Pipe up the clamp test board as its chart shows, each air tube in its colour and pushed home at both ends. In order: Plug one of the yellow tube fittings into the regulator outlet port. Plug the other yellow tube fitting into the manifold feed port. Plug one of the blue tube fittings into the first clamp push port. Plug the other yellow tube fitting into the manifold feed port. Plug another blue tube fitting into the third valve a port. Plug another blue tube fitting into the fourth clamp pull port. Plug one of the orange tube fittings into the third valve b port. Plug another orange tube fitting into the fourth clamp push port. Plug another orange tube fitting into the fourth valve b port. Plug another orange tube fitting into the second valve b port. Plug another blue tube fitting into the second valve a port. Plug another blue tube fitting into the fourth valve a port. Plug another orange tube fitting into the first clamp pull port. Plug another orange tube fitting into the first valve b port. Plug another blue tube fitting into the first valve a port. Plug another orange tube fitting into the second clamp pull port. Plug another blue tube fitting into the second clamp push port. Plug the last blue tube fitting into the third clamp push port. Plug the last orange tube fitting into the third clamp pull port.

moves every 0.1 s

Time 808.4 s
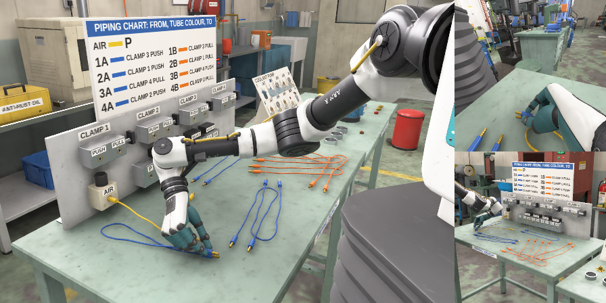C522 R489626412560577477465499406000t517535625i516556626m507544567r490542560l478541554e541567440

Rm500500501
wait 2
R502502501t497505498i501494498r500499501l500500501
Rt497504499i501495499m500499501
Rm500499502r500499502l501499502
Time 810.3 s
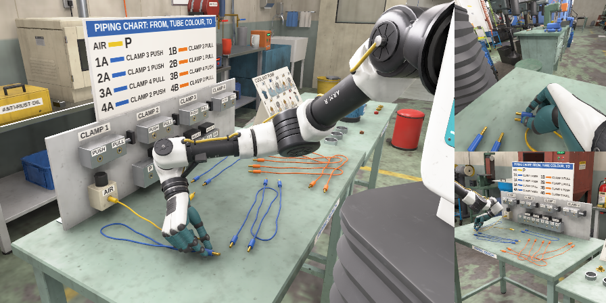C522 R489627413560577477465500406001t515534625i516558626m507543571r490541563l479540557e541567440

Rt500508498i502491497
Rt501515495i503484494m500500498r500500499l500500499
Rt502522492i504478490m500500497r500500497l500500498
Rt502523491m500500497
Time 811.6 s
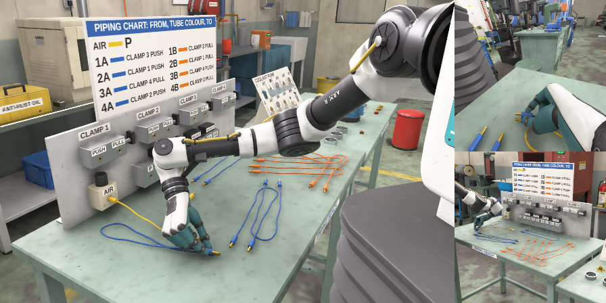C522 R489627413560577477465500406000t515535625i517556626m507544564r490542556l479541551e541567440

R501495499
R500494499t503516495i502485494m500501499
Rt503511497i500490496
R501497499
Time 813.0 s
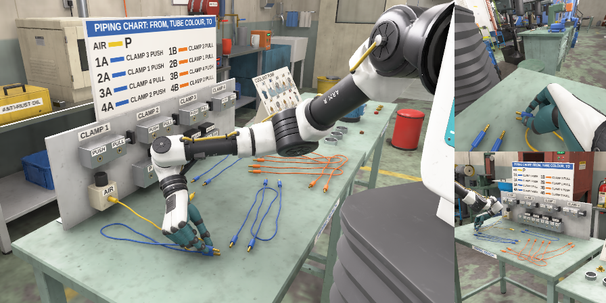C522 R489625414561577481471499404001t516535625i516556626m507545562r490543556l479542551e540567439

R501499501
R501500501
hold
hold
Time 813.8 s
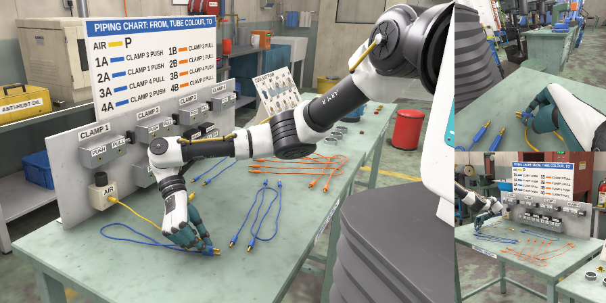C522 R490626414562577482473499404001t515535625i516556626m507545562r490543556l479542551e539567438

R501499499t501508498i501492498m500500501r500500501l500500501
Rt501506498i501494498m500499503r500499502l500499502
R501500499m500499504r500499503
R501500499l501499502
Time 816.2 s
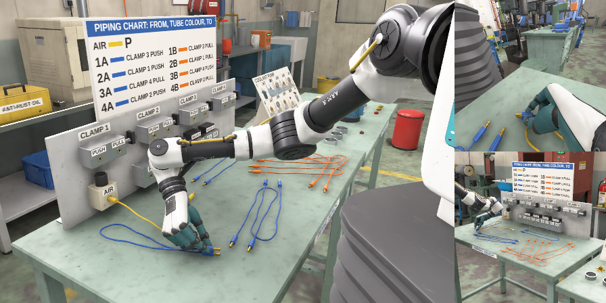C522 R490626414562576482473499404000t514536625i517556626m506544565r491541557l479541552e539568438

Rr499501499l500501499
R501500499
hold
hold
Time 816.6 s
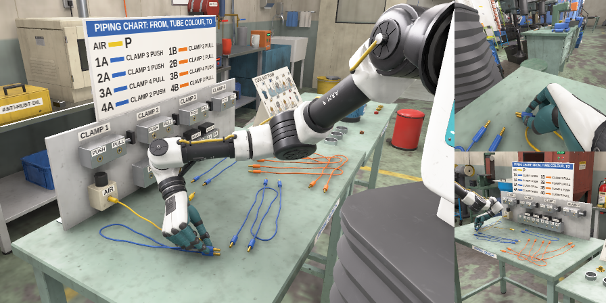C522 R490626414562577482473499404000t515536625i516556626m506545564r490542556l478542551e539568438

R501499499
R501497499
R501495499
R500492499t504526490i505474488m500501499r500501499
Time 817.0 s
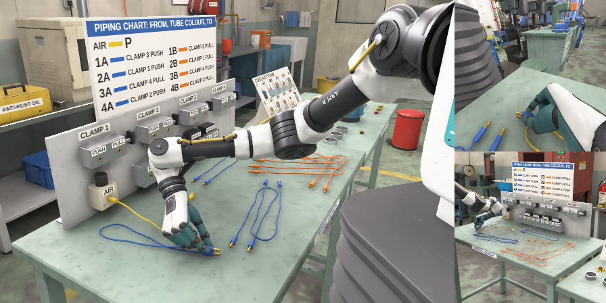C522 R490626414562577482473499404000t515536625i516556626m506545564r490542556l478542551e539567438

R495491498501504500500t503517494i503482493l500500499
R489491497501508499500t503514495i503485494
R483489495501513499500
R478487493500517500500
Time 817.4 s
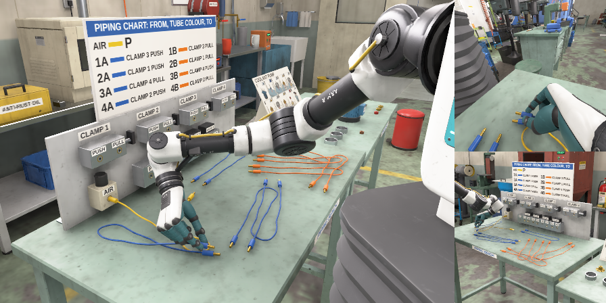C522 R485622413561576477463501407001t516535625i517556626m506546563r490543555l478542550e539565440

R475486492500519500500t502515495
R475486492500519500500t502517495i502484494
R474486491501519501500t502519493i502481492
R474486491501519501500t502517494i502483493
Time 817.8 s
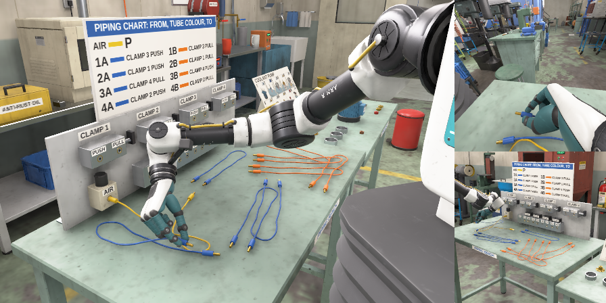C522 R474617410552576462440501420001t516535625i517556626m506546563r490543555l478542550e539562443

R474487493501519500500t502516495i502484494
R474487494500519500500t502515495i503485494
R475487495500519500500t502516495i502484493
R476488495501519500500t503519494i503481492
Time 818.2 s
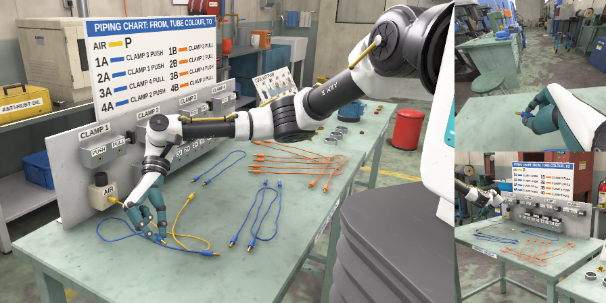C522 R463612407540576450421502439001t516535625i517556626m506546563r490543555l478542550e540560445

R477489496501519500500t503522492i503479490
R477490497501519500500t502515495i500485494
R477491499501519499500i499485494
R478492500501519499500t505515496i502486495
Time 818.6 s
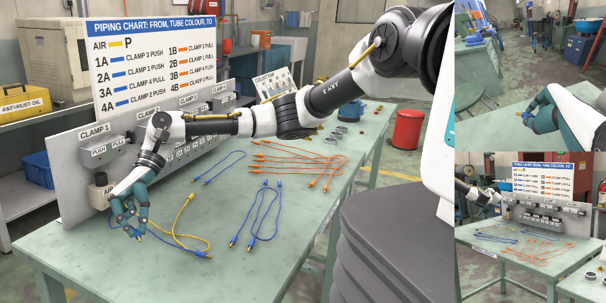C522 R454609406528577443409503459001t514535625i516555625m506546563r490543555l478542550e541559446

R479492501500519500500t505517494i503485494
R481492501500519500500t504515495i502486494
R482491502500519500500t503517495i501484494
R482492503500519500500t500512496i501490496
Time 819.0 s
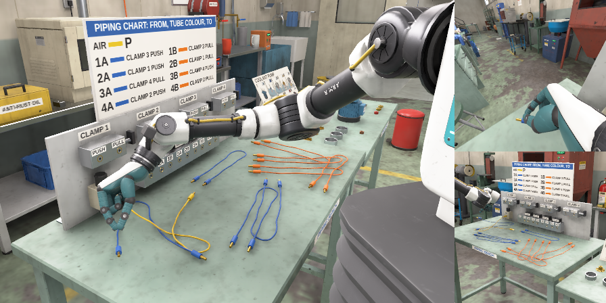C522 R443606407511577437401505489000t517540624i517550624m506546563r490543555l478542550e543560446

R482492505500519500500t499512495i501490496l500500501
R483493506500519500500t498502500i500501501m500498512r500497511l501497509
R485493507500519500500t499504499i500497499m500498511r500497510
R487493507500518500500t501515494i502487494m500499506r500499506l501499505
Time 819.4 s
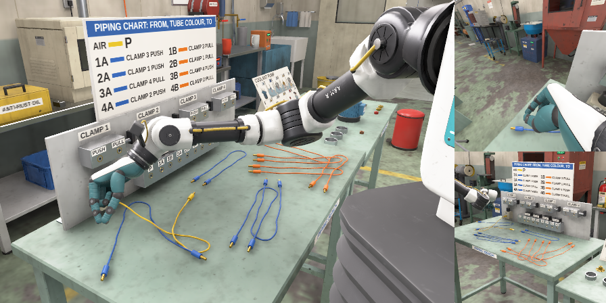C522 R435603409494577436401505515000t515540624i517552625m506543571r490540563l479539557e544563445

R488492507500518501500t503526488i505475487m500500497r500501498l500501498
R490493508500519501500t503526487m500500497r500500497l501500497
R491493508500519501500i505476487m500500497r500500497l501501498
R492493508500519500500t504525488m500500497r500500497l501501498
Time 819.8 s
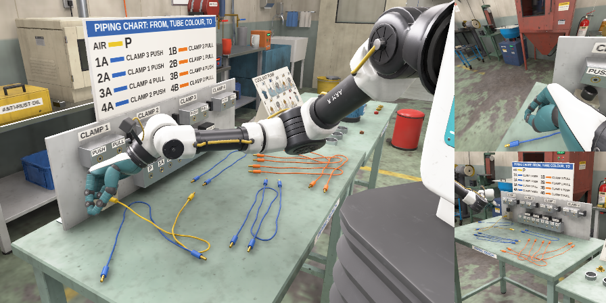C522 R430601413477576440409504541000t514543623i517551624m506543569r490540562l479540556e545567442

R493494509501519500500m500500497l500500498
R495495509501519500500m500500497r500501497l500500498
R497495509501519501500m500500497r500501497l500500498
R498494510501519501500l500501498
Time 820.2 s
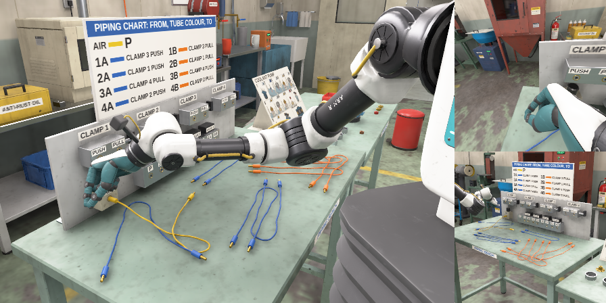C522 R427599418461577449423504564000t514543623i517551624m506544565r490541558l479540553e545571437

R500493510501519501500m500501498r500501498
R501493510501519501500l500501499
R502494510501519501500m500501499r500501499
R502494511501519500500
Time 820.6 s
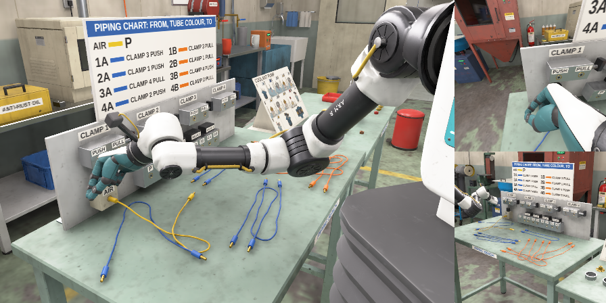C522 R427597423448577462443502582000t514543623i517551624m506545563r490542556l478541551e545576432

R503494511501519500500
R504494511501519501500
R505494510500519501500
R506493510500519500500
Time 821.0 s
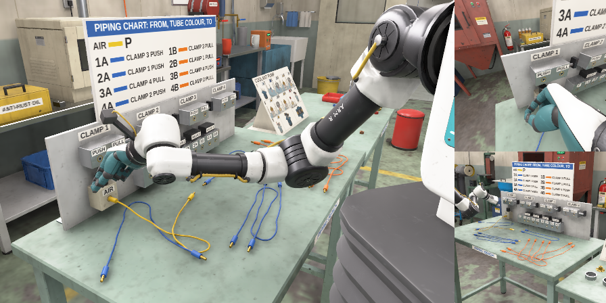C522 R428595428440576478467501594000t514543623i517551624m506545563r490543556l478542551e543579426

R507493510500519500500
R508494509500518500500
R509494509500518500500
R509494509500519500500
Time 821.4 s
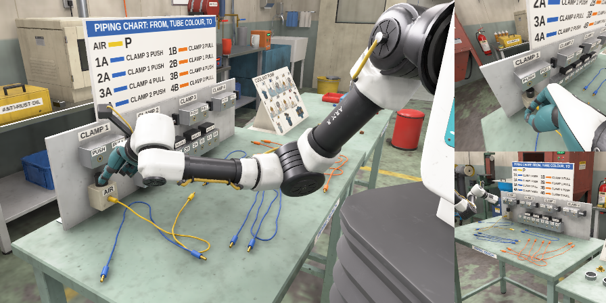C522 R430593433436576494493502600000t514543623i517551624m506545563r490543556l478542551e540581420

R509494508500519500500
R510495507500519499500
R510494507500519499500
R509493506500519499500
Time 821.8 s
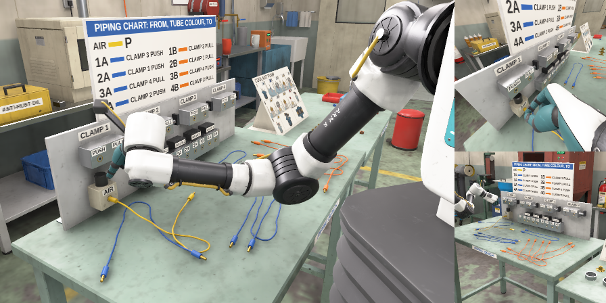C522 R434591438437577511520502598000t514543623i517551624m506545563r490543556l478542551e535581414

R508493506500519499500
R508493506500518499500
R507493505501517500500
R506493504501515500500
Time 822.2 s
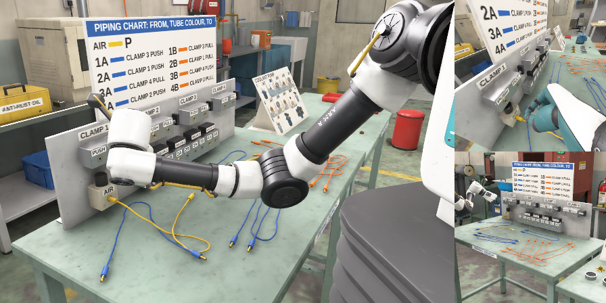C522 R437589441442577527544502590000t514543623i517551624m506545563r490543556l478542551e528580408

R505494503501512500500
R503495503501508500500
R498496504501505500500
R493497506
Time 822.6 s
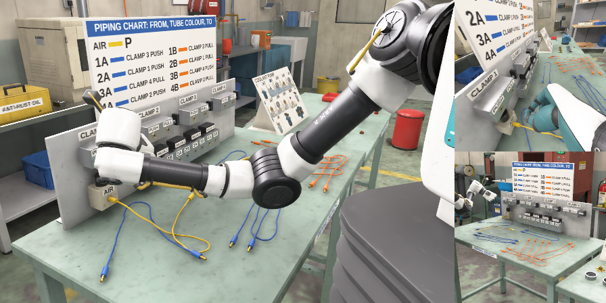C522 R438588443447577535555501583000t514543623i517551624m506545563r490543556l478542551e524578406

R491498507
R492499506
R493498504
R495497502
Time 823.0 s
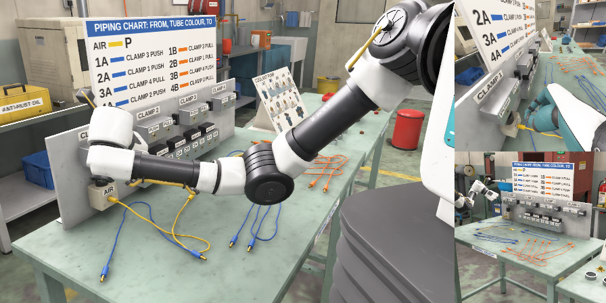C522 R434588446447577535556500583000t514543623i517551624m506545563r490543556l478542551e521576406

R498497501
hold
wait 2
Rt503519491i503484492
Rt502508498i501497499m500496509
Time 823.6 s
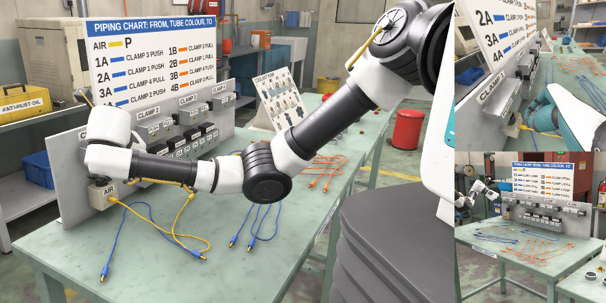C522 R433588446447577535556500583000t514543623i517551625m506545563r490543556l478542551e520575406

Rt501483503i501525504m499506539r500499502l500500501
Rt499462503i503545502m499539558r500498506l500500503
Rt500449500i503546500m500557550r500499505l501497504
Rt500461497i505530496m501551523r500499507l500498504
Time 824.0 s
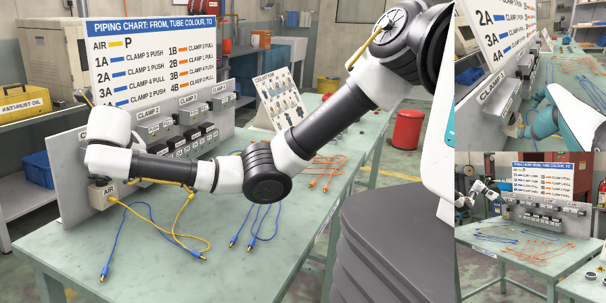C522 R433588446447577535556500583073t514502626i520596627m506585625r490541561l479540555e521575406

Rt501478497i503512497
Rt501491498i503507498m501514499r500499503l500500502
Rr500500502
Rl501500502
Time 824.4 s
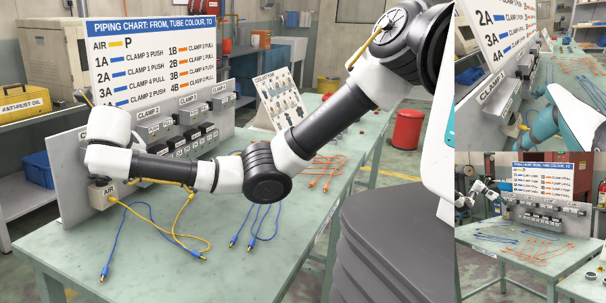C522 R433588446447577535556500583096t515488623i523606624m507605625r490540566l478539557e521575406

Rm500502500
R501499498500498499500t500511501i500488501m500487500l500500502
R500501495500494498500
R500503492501490496500t499514500i500487500m500488500
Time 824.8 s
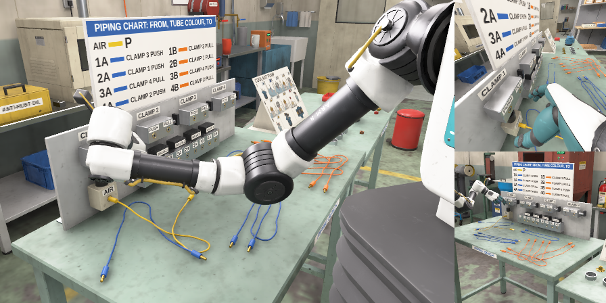C522 R433588445447578533553500585084t516496624i523596626m507596625r490540566l479539559e521576406

R500505489501486494500t499512500i500489500m500488500
R500506488502483493500t500513500i500487500m500488500
R500506488502482493500t500514500i500487500m500488500
R500507488502483493500t500512500i500488500m500488500
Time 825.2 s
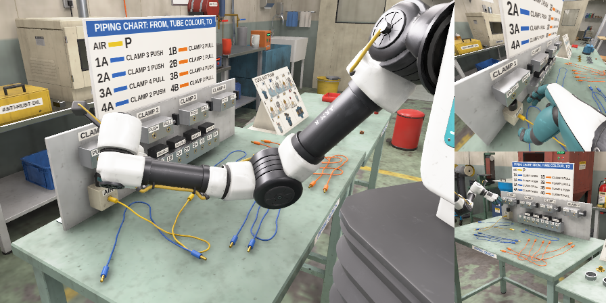C522 R432592440448583522529493595051t515514624i523579625m507580625r490540566l478539559e526579406

R500507487502483492500t500510500i500488500m500488500
R500507487502483492500t500509500i500490500m500489500
R500506487502483493500t500508500i500495500m500495500
R500506487502483494500t500502500i500497500m500497500
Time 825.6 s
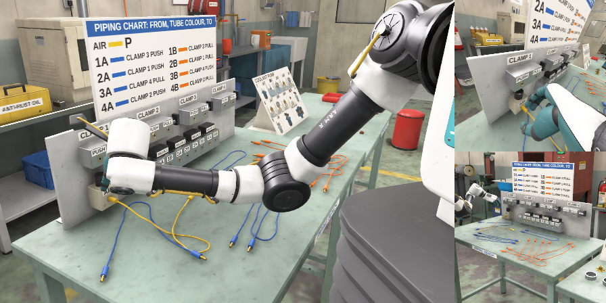C522 R432595434453588513505488599029t515524624i523569625m507569625r490540566l479539559e530581407

R500507487502483493500t500503500
R500507487502483493500t501504499i500497499m500497499r500500499
R500507486502482493500t500502500i500499500m500499500
R501508485502482494500t501505499i500497499m500497499
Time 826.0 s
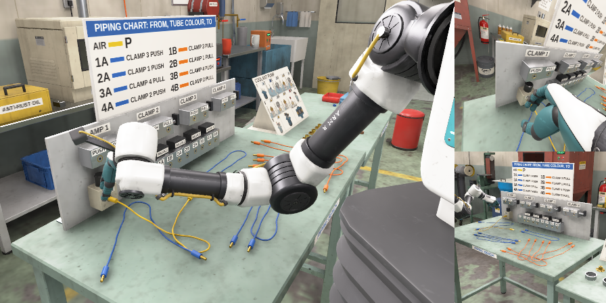C522 R432600429461592504478486597025t515527624i523567625m507567625r490540566l478539559e533583408

R501507486502483494500t500498501i500502501m500501501
R501507486502483494500t500499500i500501500r500500501
R501507486502482494500
R502507486503482494500
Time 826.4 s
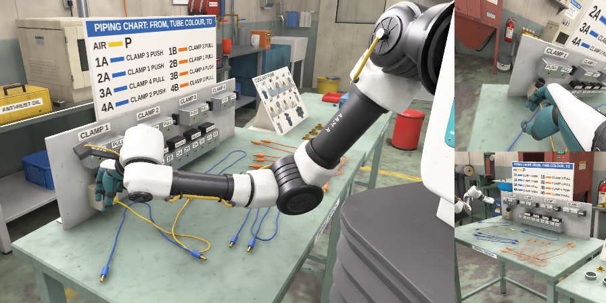C522 R432603423468595498454486588026t515526624i523567625m507567625r490540566l478539559e536584409

R502507486503483494500
R501507485503483494500
R501507485502482494500
R502508485502482495500
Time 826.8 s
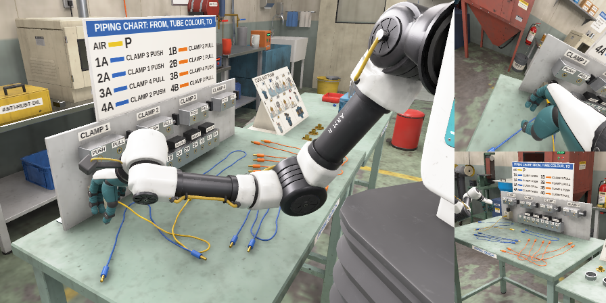C522 R433607417478597495432488573026t515526624i523567625m507568626r490540566l478539559e538585409

R503508486503482495500
R502509485503482495500
R501508485503482495500
R502508485502482495500
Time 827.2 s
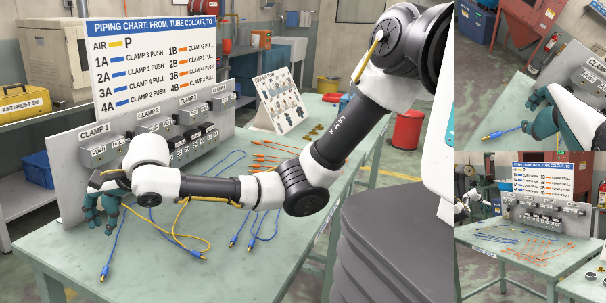C522 R434611411486599495415491552026t515526624i523567625m507568626r490540566l478539559e540585409

R503509485502482496500
R503509485503483496500
R504510485503482496500
R504511485503482496500
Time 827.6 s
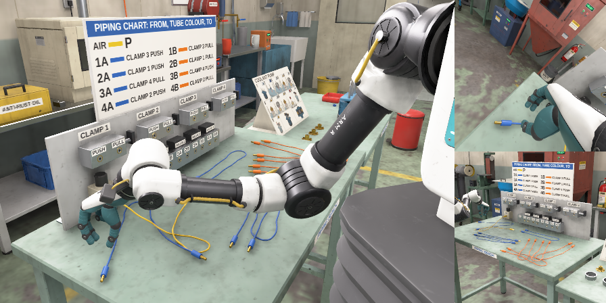C522 R435616405494600497404495529026t515526624i523567625m507568626r490540566l478539559e540586409

R505513485503482496500
R504513485502483497500
R504513487502484497500
R505512490501487498500
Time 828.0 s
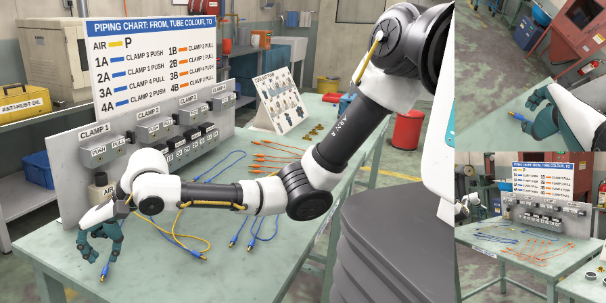C522 R437622400499600499400499505026t515526624i523567625m507568626r490540566l478539559e541586407

R503509492501491499500
R502506494501494499500
hold
hold
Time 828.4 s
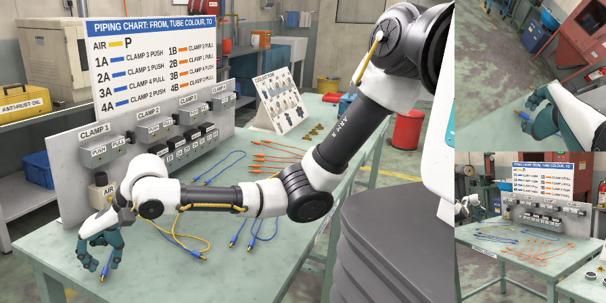C522 R437625398500600500400500498026t515526624i523567625m507568626r490540566l478539559e541587406

hold
R501499500500499500500
R501500501500497500500
R501500502500496500500
R500500501500497500500
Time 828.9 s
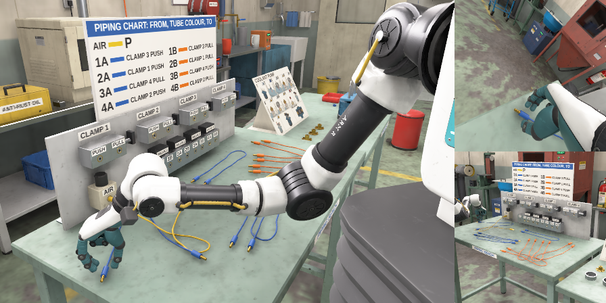C522 R437625399500600500400500494026t515526624i523567625m507568626r490540566l478539559e541586408

R500503500
R500505499
R501506499
R501505499
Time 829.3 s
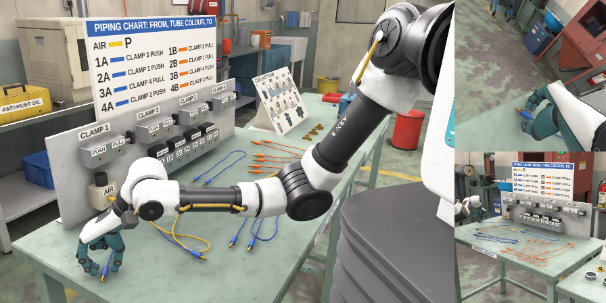C522 R437628399501600500400501493026t515526624i523567625m507568626r490540566l478539559e541586407

R501503500
R501502500
hold
hold
Rt500504500i500496500m500495500
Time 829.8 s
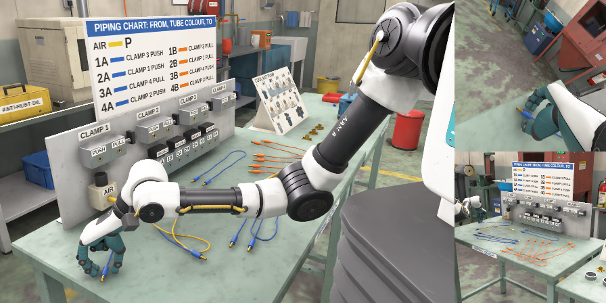C522 R437629399500600500400500493026t515526624i523567625m507567625r490540566l478539559e541586407

hold
Rm500495500
Rt500504500i500496500m500495500
R501501499m500495500
